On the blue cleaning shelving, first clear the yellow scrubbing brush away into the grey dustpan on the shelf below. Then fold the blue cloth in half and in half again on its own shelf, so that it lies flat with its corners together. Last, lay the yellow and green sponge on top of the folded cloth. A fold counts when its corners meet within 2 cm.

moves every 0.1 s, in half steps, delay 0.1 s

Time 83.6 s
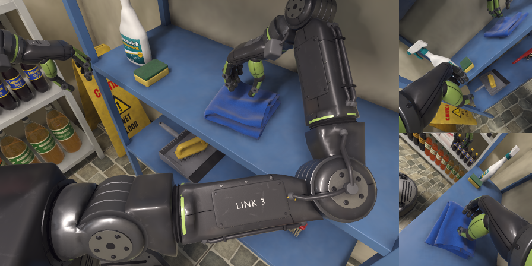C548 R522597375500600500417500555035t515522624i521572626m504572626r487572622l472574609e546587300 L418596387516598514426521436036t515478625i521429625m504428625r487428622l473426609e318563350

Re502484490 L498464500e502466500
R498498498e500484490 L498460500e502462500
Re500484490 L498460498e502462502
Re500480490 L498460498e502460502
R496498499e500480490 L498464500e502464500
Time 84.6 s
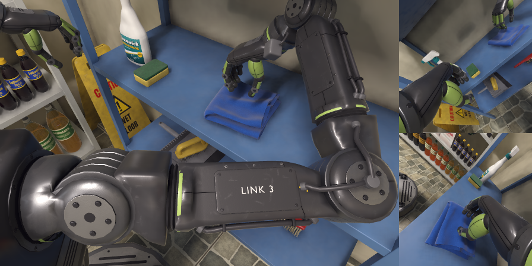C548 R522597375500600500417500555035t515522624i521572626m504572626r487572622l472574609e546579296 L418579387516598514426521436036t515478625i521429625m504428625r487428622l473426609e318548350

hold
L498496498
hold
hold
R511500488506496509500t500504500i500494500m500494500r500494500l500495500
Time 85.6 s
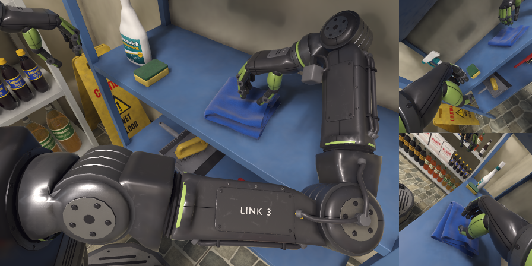C548 R529599367477597512416474547024t515527624i521566625m504566625r487566622l472568609e543592289 L418579386516598514426521436036t515478625i521429625m504428625r487428622l473426609e318547350

R533506470515492527500t500503499i500497499m500498499e493526484
R530510471513492527500t501506498i500496499m500498499
R525514477513494527500t500500501i500501500m500501500
R520518482513496527500m500501501
R515522485513496527500
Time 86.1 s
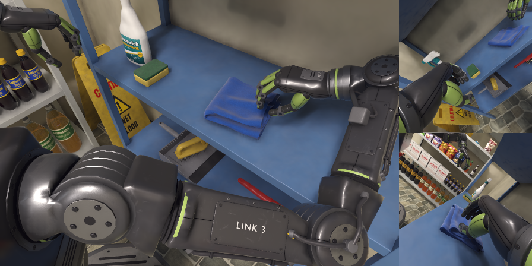C548 R536602361452584523424446537020t515530624i521564625m504565625r487566622l472568609e541600286 L418579386516598514426521436036t515478625i521429625m504428625r487428622l473426609e318548350

R513526488513498527500
R507528493511500527500
R503526496510500522500
R500514498507500514500
hold
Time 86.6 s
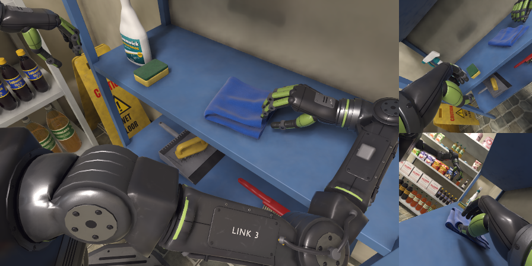C548 R538609359435569531437428529022t515529625i521565625m504565626r487566622l472568609e538607287 L418579386516598514426521436036t515478625i521429625m504428625r487428622l473426609e318548350

R498498500
hold
R498498502
R491504506
R483508513
R481508514e502500502
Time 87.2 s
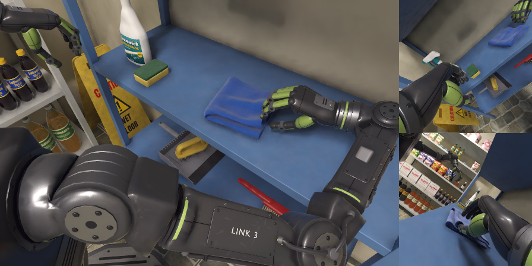C548 R537610360435569531437428529022t515529625i521565625m504565626r487566622l472568609e537608287 L418579386516598514426521436036t515478625i521429625m504428625r487428622l473426609e318548350

R479504514
R477502512
R477500512500500500500
R478498510
R480498510
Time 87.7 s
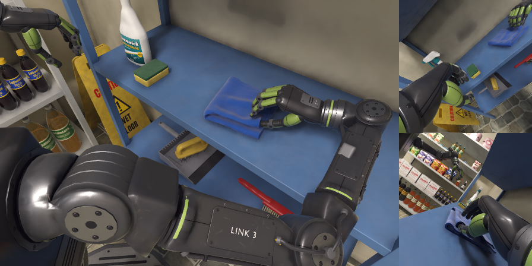C548 R532611364435569531437428529022t515529625i521565625m504565626r487566622l472568609e537609287 L418579386516598514426521436036t515478625i521429625m504428625r487428622l473426609e318548350

R487498505
hold
L498498500
hold
Rt500507499i500496500m500494499r500494500l500495500
R500498498
R502500498i500496500m500495500r500494500l500495500
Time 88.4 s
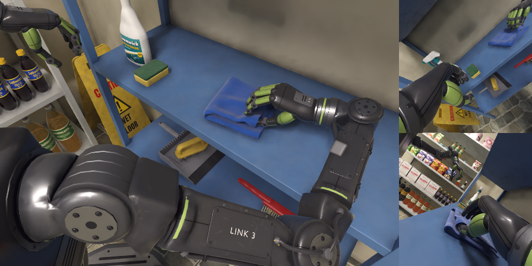C548 R530611365435569531437428529017t515531625i521563625m504562625r487563622l472566609e536610287 L418579386516598514426521436036t515478625i521429625m504428625r487428622l473426609e318548350

R503500496t500504500i500495500m500496500r500494500l500495500
R503500496m500496500r500494500l500495500
Rt500503500i500495500m500495500r500494499l500495500
R500500498t500504500i500495500m500495500r500494499l500495500
Rt500504500i500495500m500495500r500494500l500495500
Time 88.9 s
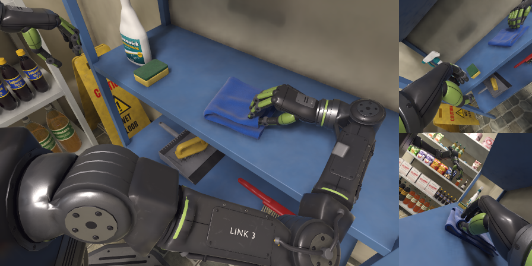C548 R531612365435569531437428529004t515537624i521557625m504555625r487554622l472558609e536610287 L418579386516598514426521436036t515478625i521429625m504428625r487428622l473426609e318548350

R500498498t500504500i500495500m500495500l501495500
Rt500505500i500494500m500495500r500495500l501495500
Rt500507500i500493499m500494500l501495500
Rt500505499i500495499m500498499l500496500
Rt501517494i499490496m501494497
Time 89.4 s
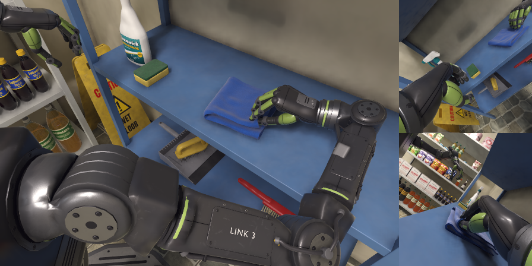C548 R531612364435569531437428529000t516538626i522554627m503551627r487547622l473550609e536610287 L418579386516598514426521436036t515478625i521429625m504428625r487428622l473426609e318548350

Rt502529488i498483493m501491495
Rt503536483i498479491m501489494
hold
hold
hold
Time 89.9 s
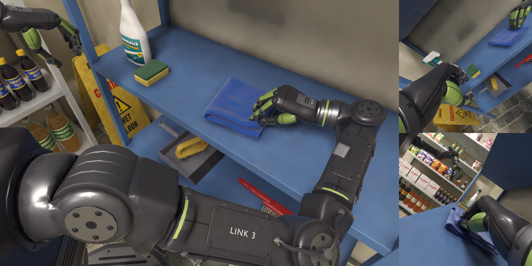C548 R531612364435569531437428529000t514539626i519553626m502548625r487547622l472549609e536610287 L418579386516598514426521436036t515478625i521429625m504428625r487428622l473426609e318548350

R497494493
R498488487m503491496
R499488485
R497490483i500480491
R497494483
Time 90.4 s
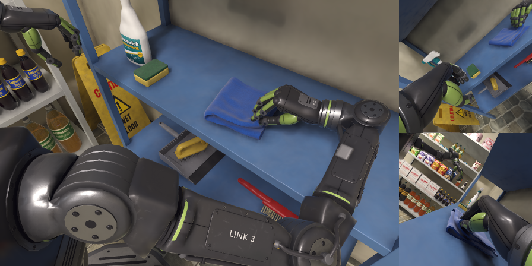C548 R531610361435569531437428529000t515539626i520553626m504549626r487547621l472549609e536610285 L418579386516598514426521436036t515478625i521429625m504428625r487428622l473426609e318548350

R497496483m501491495
R497496483
R497498485
R498498491
hold
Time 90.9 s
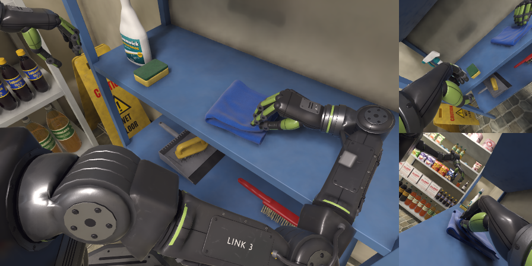C548 R531610358435569531437428529000t516540625i521553626m504549626r487547621l472549609e535612283 L418579386516598514426521436036t515478625i521429625m504428625r487428622l473426609e318548350

hold
R498498500
Li500499500
Lt515494500i501488501m500496502r500499500
Lt540475493i502469498m500479504r499488501l499496500
Lt551455478i504447486m500444495r498470500l495487499
Lt538440461i505443473m500429479r496441486l490465488
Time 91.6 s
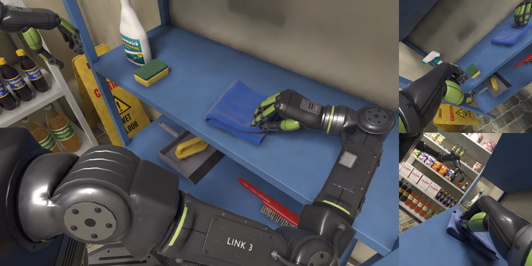C548 R531610358435569531437428529000t516540625i521553626m504549626r487547621l472549609e535612283 L418579386516598514426521436040t542466623i522408625m504415629r487421622l472424609e318548350

Lt504438455i503462478m500444474r496443477l490463483
Lt487457467i501484488r498465482l494472483
Lt489482486i501494494m500496497l497487489
Lt494498500i501501501m500510509r500496497l499493493
Lt497508511i502509508m500557523r501524514l500505504
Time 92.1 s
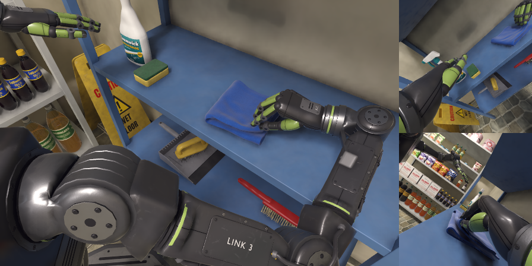C548 R531610358435569531437428529000t516540625i521553626m504549626r487547621l472549609e535612283 L418579386516598514426521436028t559398574i526360600m504350606r483361603l461383591e318548350

Lt489515516i502523518m501599496r504577511l505539515
Lt479520516i502521515m501595454r507601473l514576497
Lt480517512i501521512m501554438r506574445l516572463
Lt485509503i500511505r503528445l519540454
Lt494502499i500507503l508507467
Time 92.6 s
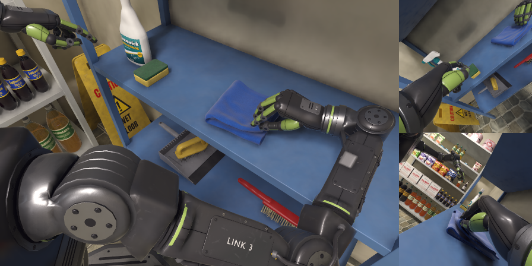C548 R531610358435569531437428529000t516540625i521553626m504549626r487547621l472549609e535612283 L418579386516598514426521436000t537419595i529386619m505460572r490463575l478461576e318548350

Lt498502500m500500496l499500488
L502500498500502500500l499499495
R498496500 L520510490500506498500t500502501r500500499l500500498
R498494500 L543520480503510495500t500501500l501500499
R498492500 L563530472504514493500t499501500
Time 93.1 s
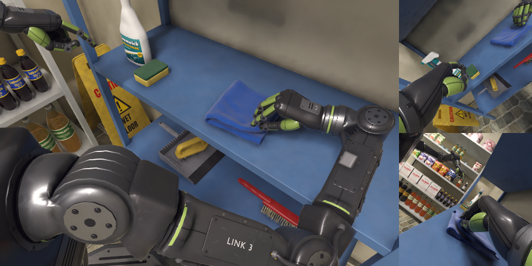C548 R531610358435569531437428529000t516540625i521553626m504549626r487547621l472549609e535612283 L422581385518597514424522439000t533422595i529390621m505460564r490462559l478463555e320549352

R498492500 L574534466504518491500
R498492502 L579536463504518491500e553522531
R496492501 L581538461504518489500e557526530
R496492499 L581538463506518489500e560532528
R498492500e505492497 L581538463506518489500e564538527
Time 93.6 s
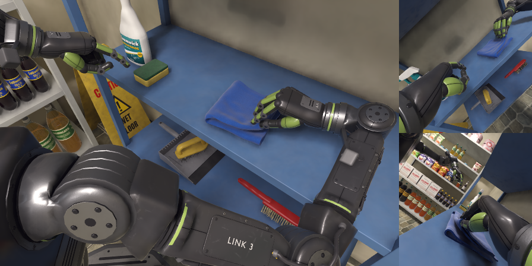C548 R530608358435569531437428529000t516540625i521553626m504549626r487547621l472549609e535611283 L444591375528595514417531453000t533422595i529390621m505460564r490462559l478463555e335556360

R498492502 L581536463504518489500
R496492501 L581538463504518489500
R496492499 L581538463504518489500
R498492500 L581538463506520489500
R498492500 L580536465506518489500
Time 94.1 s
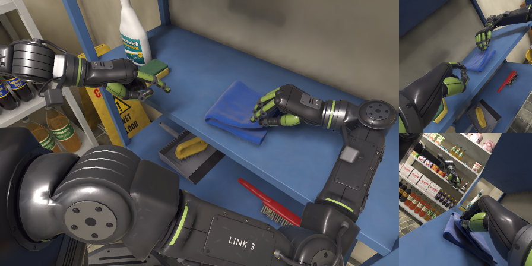C548 R530607358435569531437428529000t516540625i521553626m504549626r487547621l472549609e536610282 L467601365539591512414541470000t533422595i529390621m505460564r490462559l478463555e353569365

R498492502 L579536465504518491500
R498492502 L569532471504514493500e564532497
R498492502 L557528479504510493500
R496490499 L547524487
R496490501 L542524492500502498500
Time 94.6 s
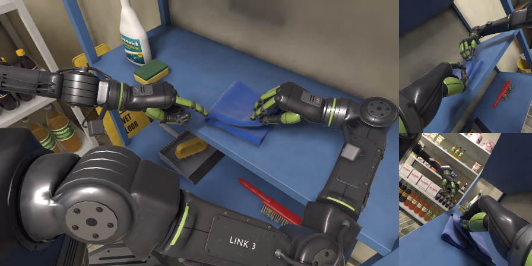C548 R530605358435569531437428529000t516540625i521553626m504549626r487547621l472549609e536610283 L487611358546588509414547483000t533422595i529390621m505460564r490462559l478463555e370578364

R496492501 L542522496500502498500e543532488
R496492501 L541522498e540542486
R498492502 L537522497
R498492502 L531518498
L518510500
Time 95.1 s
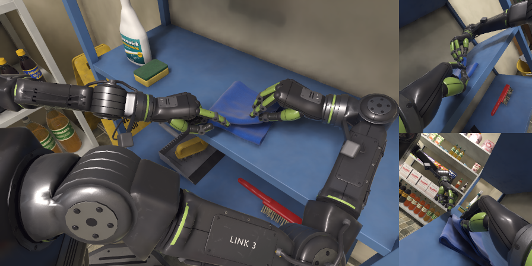C548 R530603359435569531437428529000t516540625i521553626m504549626r487547622l472549609e536609283 L498618356547588509414548484000t533422595i529390621m505460564r490462559l478463555e380586361

R496496499 L504502499
hold
hold
hold
hold
L509504506e514514493
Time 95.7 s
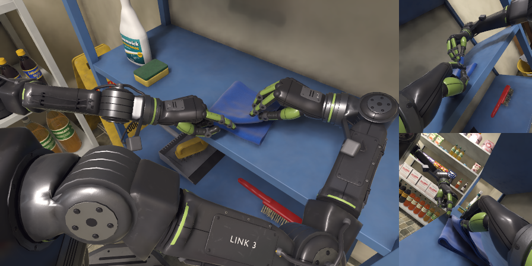C548 R530603359435569531437428529000t516540625i521553626m504549626r487547621l472549609e536609283 L500619356547588509414548484000t533422595i529390621m505460564r490462559l478463555e381586360

L520508512e521520488
L522512511e527516487
L519514508e522508490
L511516506
L505516503
